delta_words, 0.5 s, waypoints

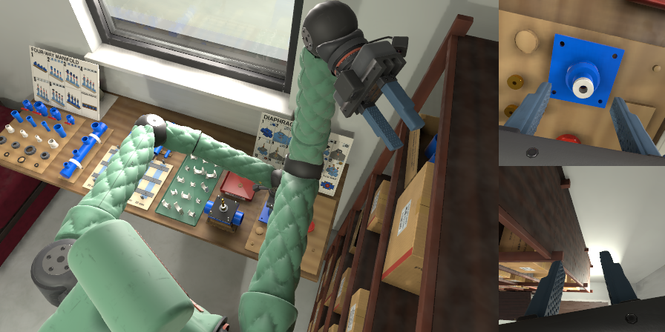R 217 392 313, 41 13 -90, 19 -98 -5, 40. L 119 1379 694, 0 100 0, 37 0 93, 68. Base. Camera 1482, 1 84 55, 100 -1 0

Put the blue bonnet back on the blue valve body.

R left 1 away 1 tipaway 0 L left 1 down 71 away 2 tipaway 0 B500500500
